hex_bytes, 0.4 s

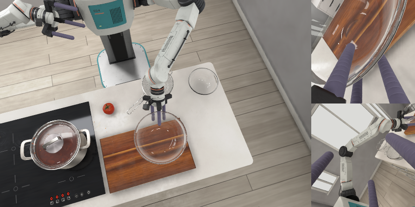R -342 727 621, 97 7 -22, -22 10 -97, 116. L 18 1016 271, 5 75 -66, -90 32 30, 50. Camera 2042, 0 94 33, 100 0 0

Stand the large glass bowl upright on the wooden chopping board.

8007FF80680080080000077288D8DF80C7E57E59C8
